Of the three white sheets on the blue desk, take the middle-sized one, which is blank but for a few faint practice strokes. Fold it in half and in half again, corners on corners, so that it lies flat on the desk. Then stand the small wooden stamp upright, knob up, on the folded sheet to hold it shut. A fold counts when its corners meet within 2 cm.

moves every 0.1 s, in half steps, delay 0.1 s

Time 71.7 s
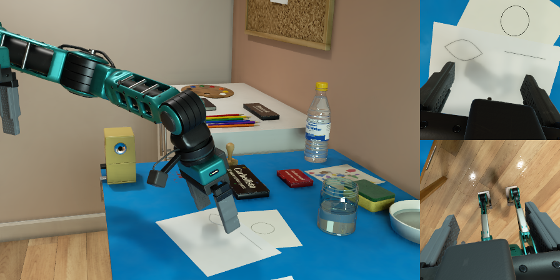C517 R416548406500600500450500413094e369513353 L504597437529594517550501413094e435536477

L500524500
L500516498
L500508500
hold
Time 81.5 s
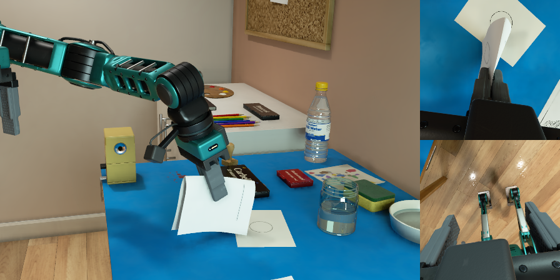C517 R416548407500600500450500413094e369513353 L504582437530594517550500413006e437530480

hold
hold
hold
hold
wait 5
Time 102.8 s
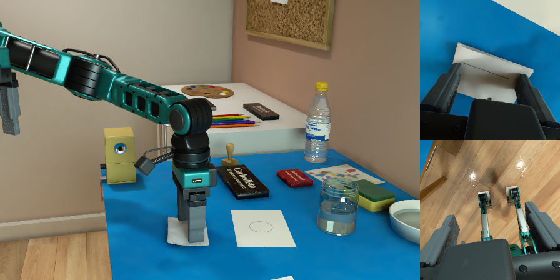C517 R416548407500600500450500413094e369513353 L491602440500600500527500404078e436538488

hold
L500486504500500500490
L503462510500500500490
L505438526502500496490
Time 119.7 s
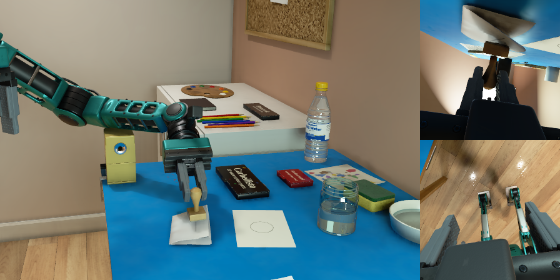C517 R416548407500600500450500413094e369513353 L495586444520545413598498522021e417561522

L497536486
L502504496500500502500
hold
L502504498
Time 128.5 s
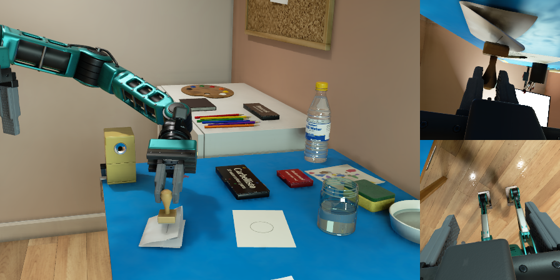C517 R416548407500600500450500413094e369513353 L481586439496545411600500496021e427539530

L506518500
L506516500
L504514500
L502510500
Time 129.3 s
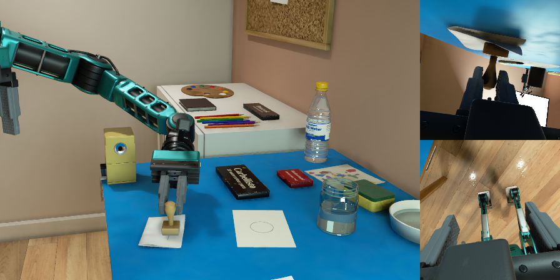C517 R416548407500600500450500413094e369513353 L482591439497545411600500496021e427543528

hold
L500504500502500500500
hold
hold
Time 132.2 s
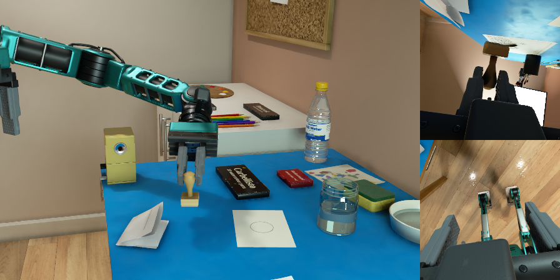C517 R416548407500600500450500413094e369513353 L489576439496546411600500495021e429537527

L438500502500510500500
L436502502498510500500e482490537
L440504501498508500500
L454512503500506500500
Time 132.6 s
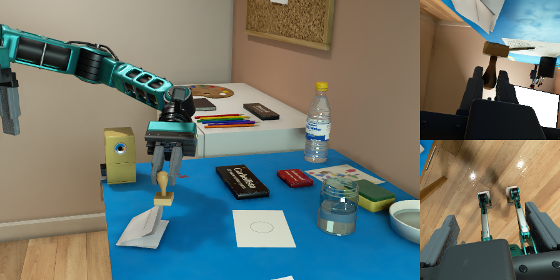C517 R416548407500600500450500413094e369513353 L476576439490545411599500489021e425536535

L470520502500506500500
L488524501
L498526498
L506524498
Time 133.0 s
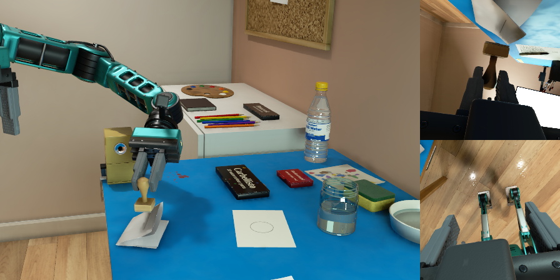C517 R416548407500600500450500413094e369513353 L470580439487545412599500486021e424537535

L508522500
L510520499
L508520500
L508518500
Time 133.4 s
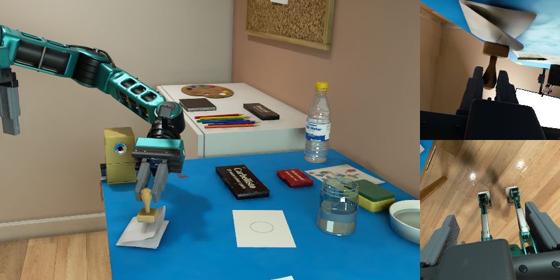C517 R416548407500600500450500413094e369513353 L472585439487545412599500486021e425540533

L506516500
L504514500
L502510500
L502506500
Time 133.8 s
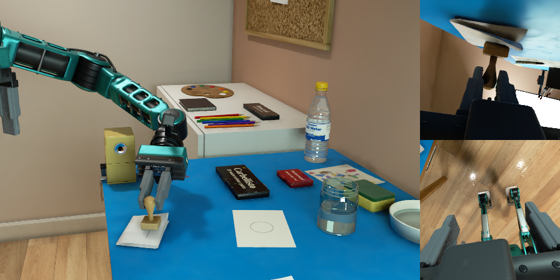C517 R416548407500600500450500413094e369513353 L473589439487545412599500486021e425542531

L500502500500500500525
hold
L500500500
hold
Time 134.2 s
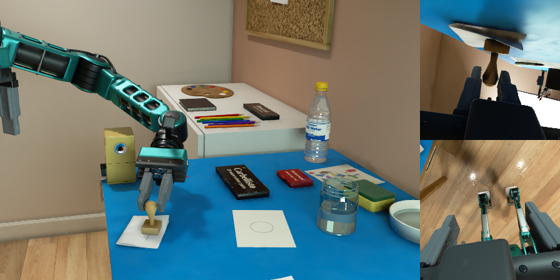C517 R416548407500600500450500413094e369513353 L473589439487545412599500486035e425542531

hold
hold
hold
hold
L503486512
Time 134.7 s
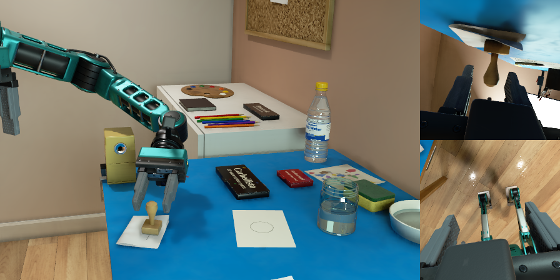C517 R416548407500600500450500413094e369513353 L473589439487545412599500486046e425542531

L504470528
L506450544
L509438552
L507432552
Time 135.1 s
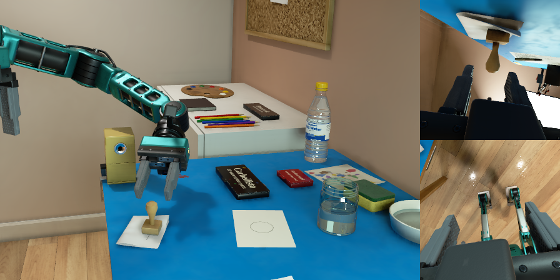C517 R416548407500600500450500413094e369513353 L474581446488545412599500486046e423536538

L507432548
L506440536
L503456524
L501476514e498482508
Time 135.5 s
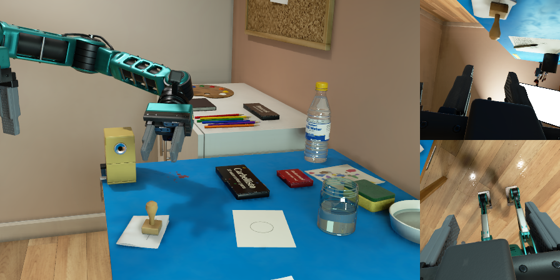C517 R416548407500600500450500413094e369513353 L475567455487545412599500486046e421530543

hold
hold
hold
hold
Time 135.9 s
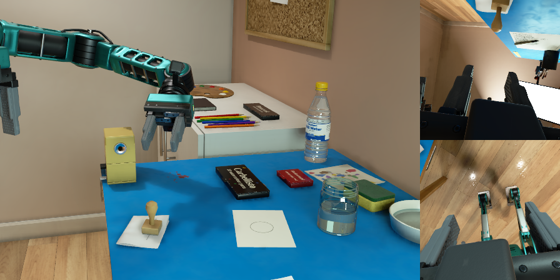C517 R416548407500600500450500413094e369513353 L476565457487545412599500486046e421529544

hold
hold
hold
hold
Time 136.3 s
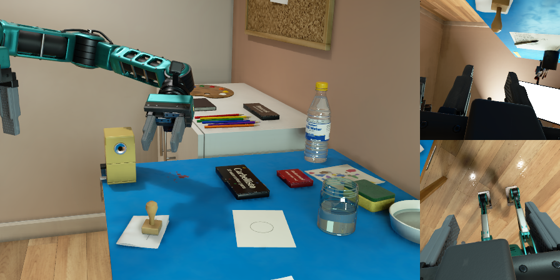C517 R416548407500600500450500413094e369513353 L476565457487545412599500486046e421529544

hold
hold
hold
hold
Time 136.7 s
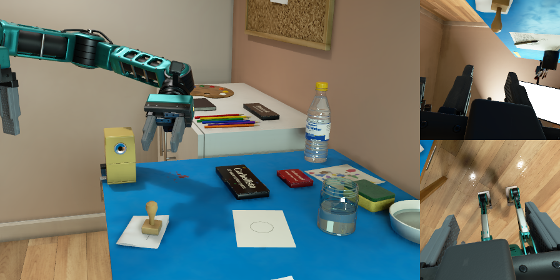C517 R416548407500600500450500413094e369513353 L476565457487545412599500486046e421529544

done
